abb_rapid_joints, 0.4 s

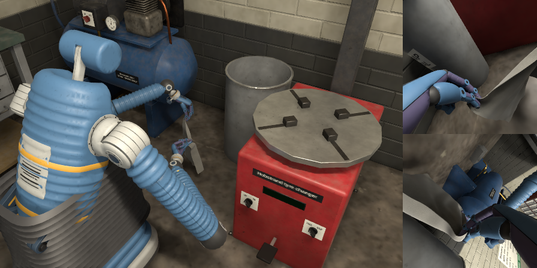R joints 40 35 -57 110 -67 -31 7, 720 -73 319, 98 -18 1, 18 98 -1, 0, tips 8 40 143, 23 40 142, 6 49 146, -9 36 57. L joints 70 22 -41 77 59 -66 -18, 904 82 320, -11 -9 -99, -65 76 0, 0, tips 15 -37 143, 26 -46 144, 7 -43 143, -9 -36 57. Torso joints 30. Camera -512 -952 1584, 66 43 -62, 54 -84 -1
T_ROB_R: MoveAbsJ [40.1,35.0,-56.6,109.6,-67.3,-30.6,6.8], vmax, fine, tool0;
T_ROB_R: g_MoveTo 0.0;
T_ROB_R: Set_thumb [7.9,40.0,142.9];
T_ROB_R: Set_index [22.9,39.6,141.7];
T_ROB_R: Set_middle [6.2,49.5,145.9];
T_ROB_R: Set_ring [-8.8,36.0,57.2];
T_ROB_L: MoveAbsJ [69.9,21.6,-41.5,77.4,59.4,-66.3,-17.5], vmax, fine, tool0;
T_ROB_L: g_MoveTo 0.0;
T_ROB_L: Set_thumb [14.9,-37.3,143.2];
T_ROB_L: Set_index [26.0,-45.8,144.2];
T_ROB_L: Set_middle [6.7,-42.6,142.6];
T_ROB_L: Set_ring [-8.9,-36.1,57.2];
Set_torso [30.1];

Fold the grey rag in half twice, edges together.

T_ROB_R: MoveAbsJ [39.0,34.6,-55.3,107.3,-79.9,-27.3,15.4], vmax, fine, tool0;
T_ROB_R: g_MoveTo 0.6;
T_ROB_R: Set_thumb [18.1,80.3,131.9];
T_ROB_R: Set_index [16.7,23.2,131.8];
T_ROB_R: Set_middle [4.0,22.2,128.6];
T_ROB_R: Set_ring [-8.7,35.4,57.6];
T_ROB_L: MoveAbsJ [70.1,21.4,-41.4,76.9,59.6,-66.2,-18.0], vmax, fine, tool0;
T_ROB_L: Set_thumb [18.9,-79.8,131.5];
T_ROB_L: Set_index [16.3,-23.4,131.3];
T_ROB_L: Set_middle [3.8,-22.9,129.4];
T_ROB_L: Set_ring [-8.8,-36.2,57.2];
